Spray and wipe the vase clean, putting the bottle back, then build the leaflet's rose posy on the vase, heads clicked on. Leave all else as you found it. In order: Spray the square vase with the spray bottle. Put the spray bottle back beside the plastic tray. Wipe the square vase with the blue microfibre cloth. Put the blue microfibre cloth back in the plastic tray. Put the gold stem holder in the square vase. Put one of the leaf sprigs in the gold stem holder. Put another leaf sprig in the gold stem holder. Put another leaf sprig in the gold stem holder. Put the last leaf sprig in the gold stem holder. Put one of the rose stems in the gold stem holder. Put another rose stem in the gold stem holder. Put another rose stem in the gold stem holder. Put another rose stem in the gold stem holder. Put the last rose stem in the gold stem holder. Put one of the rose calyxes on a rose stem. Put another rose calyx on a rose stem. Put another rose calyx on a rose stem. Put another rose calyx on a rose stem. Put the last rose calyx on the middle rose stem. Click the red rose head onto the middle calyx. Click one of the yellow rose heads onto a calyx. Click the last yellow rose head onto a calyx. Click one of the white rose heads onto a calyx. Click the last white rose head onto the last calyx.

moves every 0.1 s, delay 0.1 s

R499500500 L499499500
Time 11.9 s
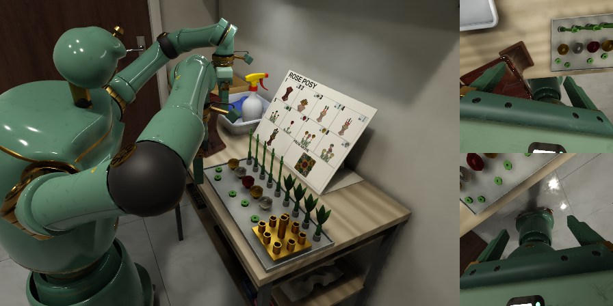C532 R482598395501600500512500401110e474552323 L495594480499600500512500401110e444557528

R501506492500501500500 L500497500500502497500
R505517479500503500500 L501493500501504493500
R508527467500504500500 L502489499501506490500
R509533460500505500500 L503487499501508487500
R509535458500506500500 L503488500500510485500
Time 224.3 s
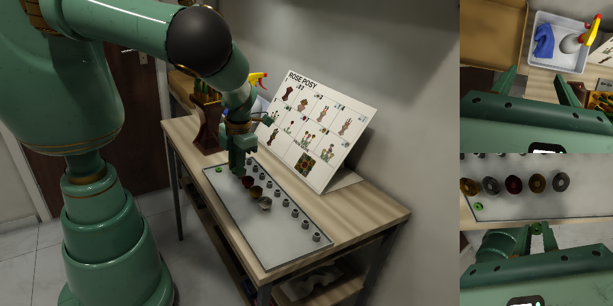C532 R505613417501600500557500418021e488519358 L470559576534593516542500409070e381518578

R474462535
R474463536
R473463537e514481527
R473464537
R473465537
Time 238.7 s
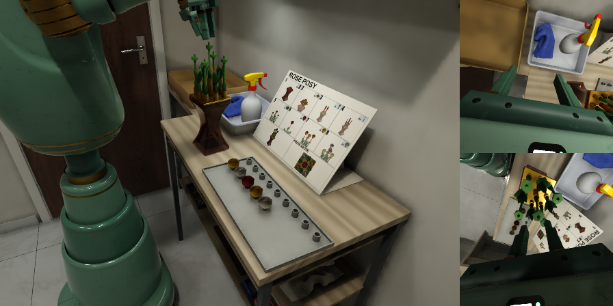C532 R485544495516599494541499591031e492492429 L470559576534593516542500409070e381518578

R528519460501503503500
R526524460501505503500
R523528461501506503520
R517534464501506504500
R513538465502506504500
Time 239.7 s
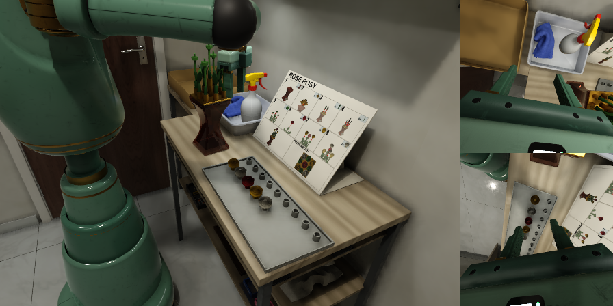C532 R506581457501600499559500581051e499519385 L470559576534593516542500409070e381518578

R512542470503507503500
R513543469503507503500
R512543471503506503500
R512544472503506503500
R512544474503505503500
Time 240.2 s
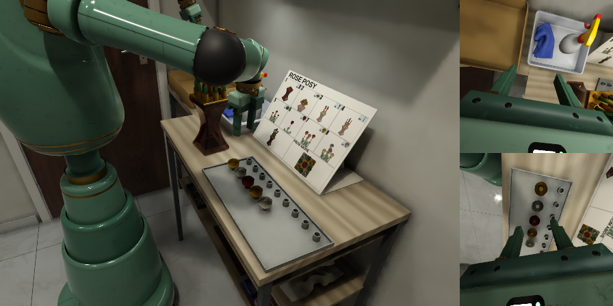C532 R512602443495600504567500574051e494528374 L470559576534593516542500409070e381518578

R511546477502505502500
R509547481502504501500
R505543489
R501536495
R499520500
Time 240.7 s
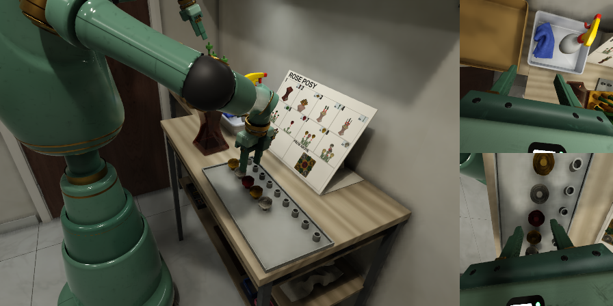C532 R517626433492599508572500570051e490538371 L470559576534593516542500409070e381518578

hold
R499500501500500500500
R499499500
hold
R500499500
hold
R500506500
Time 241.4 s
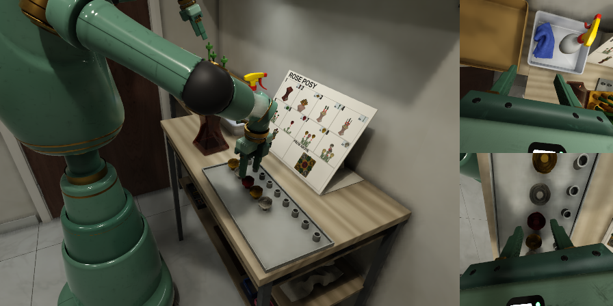C532 R517629434493599508572500570051e489541373 L470559576534593516542500409070e381518578

R499518500
R498524501
R499522501
R499515501
R499507500
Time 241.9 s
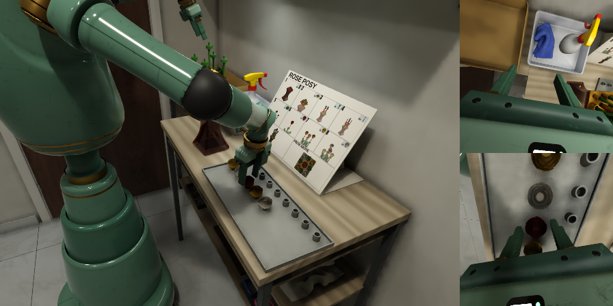C532 R516638434492599508572500570051e488546376 L470559576534593516542500409070e381518578

hold
hold
R500499500500500500460
R500499500500500500460
R500500500500500500462
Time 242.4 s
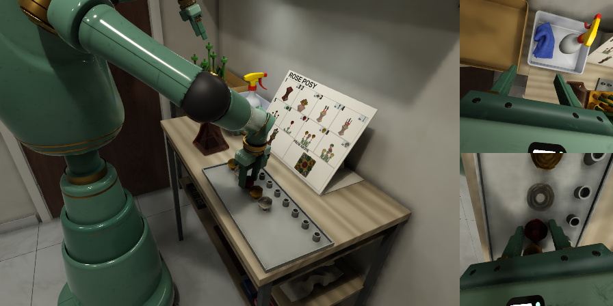C532 R516639434492599507572500570038e488547377 L470559576534593516542500409070e381518578

hold
R500497500
R500487501
R499474502
R496463509500501500500
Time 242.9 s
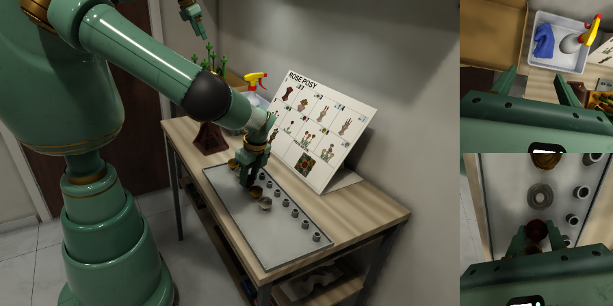C532 R516638434492599508572500570038e488546376 L470559576534593516542500409070e381518578

R494457516
R492454521500501500500
R491452524500502500500
R490452526
R489453527500502501500e511479513
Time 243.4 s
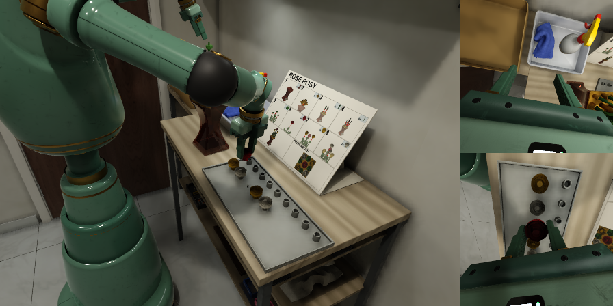C532 R513615443494599508573499568038e492537374 L470559576534593516542500409070e381518578

R489453528
R489454529500502501500
R488454530500502500500
R487455530500502500500
R486456531500502500500
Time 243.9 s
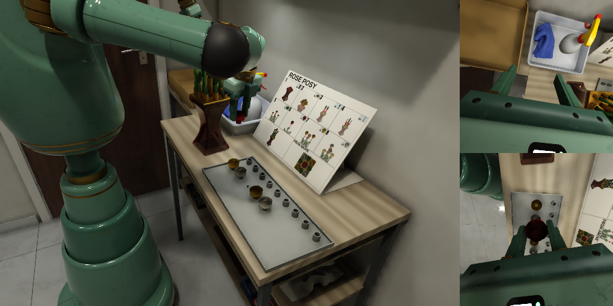C532 R507591457493599509576499565038e497526382 L470559576534593516542500409070e381518578

R486458532500502501500
R485458532500502501500
R484459532501502500500
R483459532501502500500
R482459532
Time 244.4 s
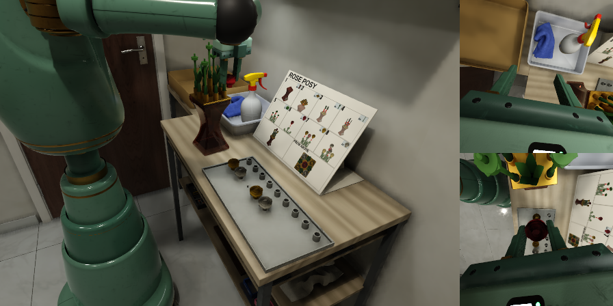C532 R498566476494599510578499562038e500512399 L470559576534593516542500409070e381518578

R481458532500502500500
R481459531
R481459530501502500500
R481460529
R483464526
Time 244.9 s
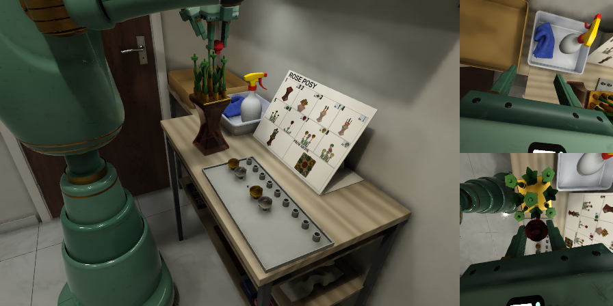C532 R489546491494599510580499560038e498499413 L470559576534593516542500409070e381518578

R486472521500501500500
R491488513
R495501505
R499505500
hold
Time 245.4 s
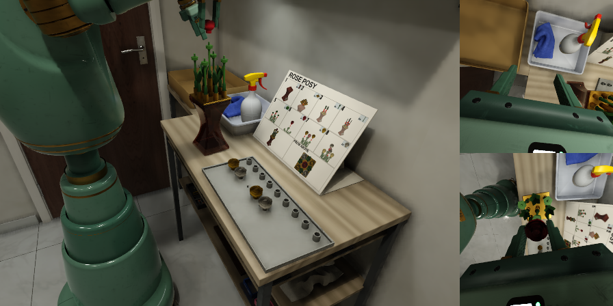C532 R483536500494599510581499559038e494492423 L470559576534593516542500409070e381518578

hold
hold
R499507500
R499514500
R500515500
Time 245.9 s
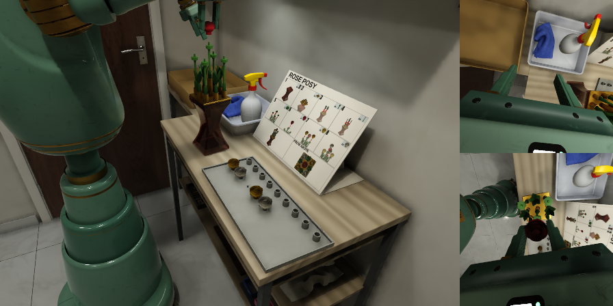C532 R483538500494599510581499559038e495493423 L470559576534593516542500409070e381518578

R500511500
R499509500
R499507499
R500505499
hold
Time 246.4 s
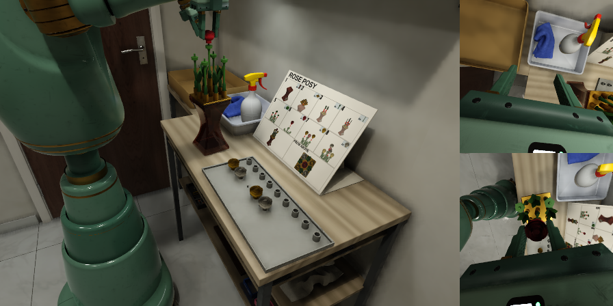C532 R483544500494599510581499559038e495497423 L470559576534593516542500409070e381518578

hold
hold
R499505500
R499508500
R500510499
R500509499
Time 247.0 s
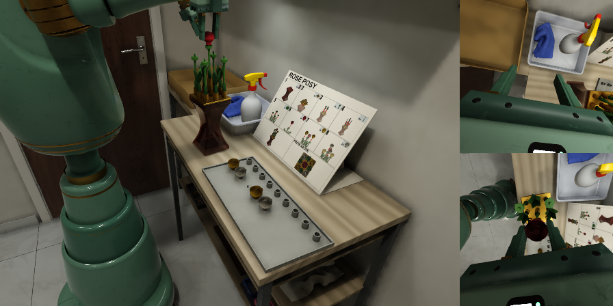C532 R483545500494599511581499559038e496497423 L470559576534593516542500409070e381518578

R500509499
hold
hold
R501502500
R501497500
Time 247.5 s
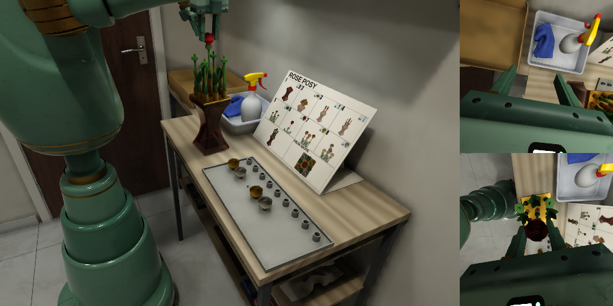C532 R483545500494599511581499559038e496498423 L470559576534593516542500409070e381518578

R500496500
hold
hold
hold
hold
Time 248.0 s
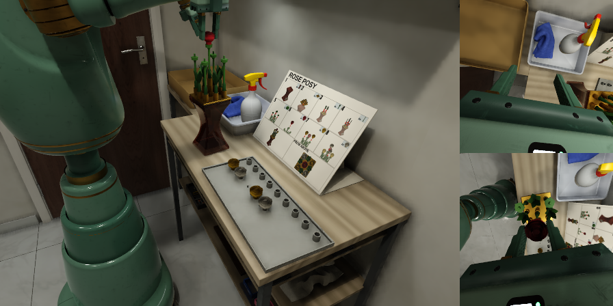C532 R483544500494599510581499559038e495497423 L470559576534593516542500409070e381518578

R500502500
R499504499
R499503499
R500501499500500500515
R500501500500500500509
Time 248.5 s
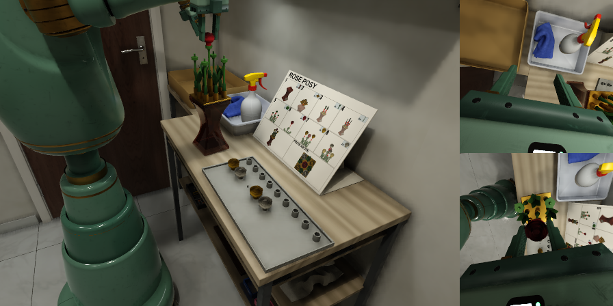C532 R483545500494599510581499559042e496498423 L470559576534593516542500409070e381518578

hold
hold
R499497499
R500486498
R502475497
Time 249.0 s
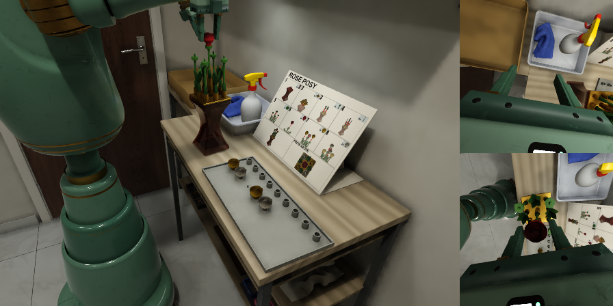C532 R483545500494599510581499559047e496498423 L470559576534593516542500409070e381518578

R503477495
R504488493500501500500
R509505485500504500500
R515520477500507500500
R517532471499509500500
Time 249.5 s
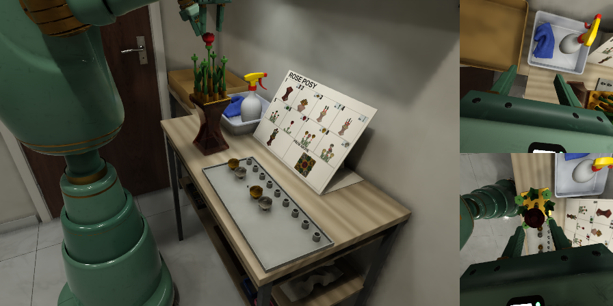C532 R486540495494599511583499555047e496493419 L470559576534593516542500409070e381518578

R516539469499511500504
R513543470499513500500
R510546471499513500500
R507547474500513500500
R505549476500514500500
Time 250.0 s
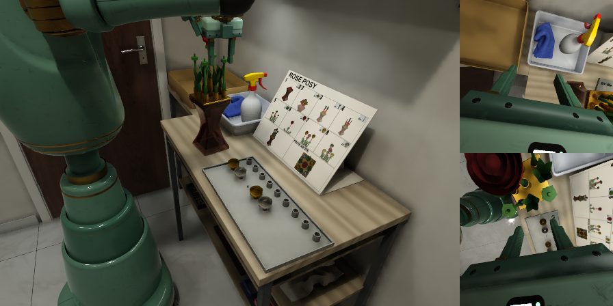C532 R494562480497599511593499536051e500505403 L470559576534593516542500409070e381518578

R506549479499515500500
R506550480499515500500
R507550481500514500500
R507550481500513500500
R509551482500513500500
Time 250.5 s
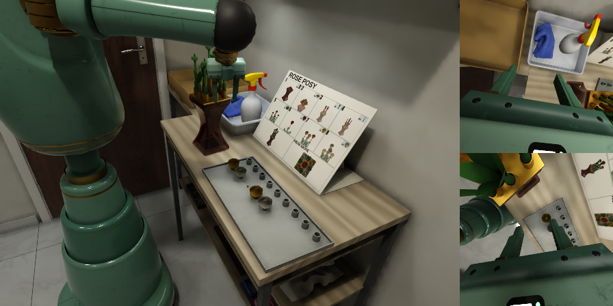C532 R497588469499599511599500511051e500519393 L470559576534593516542500409070e381518578

R509550483500512500500
R509550483500511500500
R510550483500510500500
R510548484500506499500
R508544486500502499500
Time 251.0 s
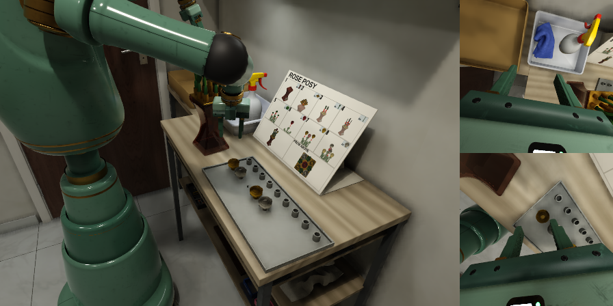C532 R503616461500599510600501491051e496533388 L470559576534593516542500409070e381518578

R505534492
R503524497
R501512500
hold
hold
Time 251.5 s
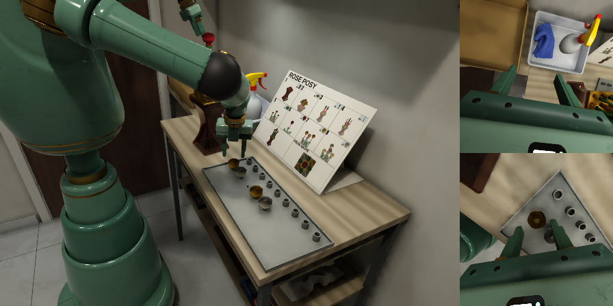C532 R505629458501599510600500490051e494541388 L470559576534593516542500409070e381518578

hold
R501511501
R501523503
R500525503
R500519502
R500511500
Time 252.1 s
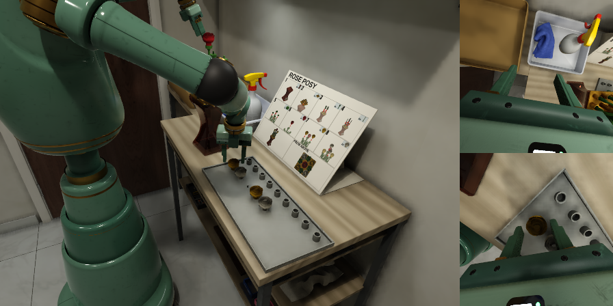C532 R505638459501599510600500490051e492546392 L470559576534593516542500409070e381518578

hold
hold
R500499500500500500460
R500499500500500500460
R500499500500500500463
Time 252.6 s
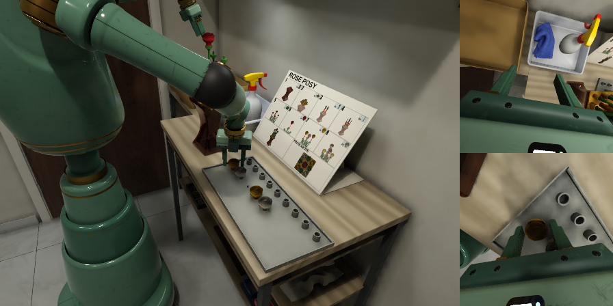C532 R505639459501599510600500490037e491547393 L470559576534593516542500409070e381518578

hold
R500497500
R500483501
R501467502
R503455508
R507449514500501500500e511473502
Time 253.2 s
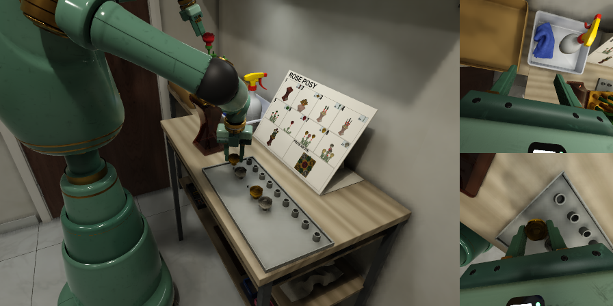C532 R506633459501599511600500490037e493543391 L470559576534593516542500409070e381518578

R510448519500503500500e511472509
R511449523500505501500
R512450527499506501500
R513452529499507500500
R513453531500508499500
